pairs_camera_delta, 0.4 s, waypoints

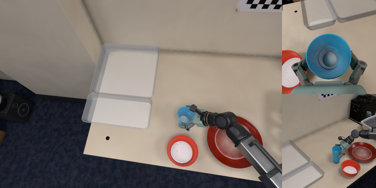R 219 117 990, -61 2 79, 40 -85 33, 96. Base. Camera 1069, -11 -41 -91

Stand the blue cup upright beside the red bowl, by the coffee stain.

position x=+13 y=-1 z=-18 | base forward=+0 left=+0 turn_left=+0.0
